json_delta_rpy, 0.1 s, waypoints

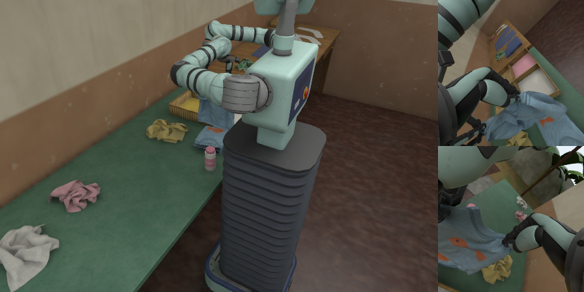R 432 -239 381, 0 0 -100, 8 100 0, 0, tips 10 36 103, 17 34 102, 4 46 108. L 319 -267 383, 1 0 -100, -20 98 0, 0, tips 13 -32 105, 18 -40 105, 5 -41 104. Base. Camera -301 994 1016, 37 -71 -60, -88 -48 2

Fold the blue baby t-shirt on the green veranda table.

{"right": {"position": {"x": -0.4, "y": 0.2, "z": 1.0}, "rotation": {"roll": 0.2, "pitch": 0.2, "yaw": 0.0}, "thumb": {"thumb_x": 6.4, "thumb_y": 25.4, "thumb_z": -13.7}, "index": {"index_x": -1.5, "index_y": -12.0, "index_z": -7.3}, "middle": {"middle_x": -0.2, "middle_y": -15.5, "middle_z": -8.8}}, "left": {"position": {"x": 0.1, "y": -0.6, "z": 1.4}, "rotation": {"roll": 0.0, "pitch": 0.4, "yaw": -0.4}, "thumb": {"thumb_x": 3.8, "thumb_y": -30.6, "thumb_z": -15.9}, "index": {"index_x": -4.1, "index_y": 20.5, "index_z": -11.3}, "middle": {"middle_x": -0.9, "middle_y": 5.6, "middle_z": -3.5}}, "base": {"forward": 0.1, "left": 0.4, "turn_left": 0.0}}
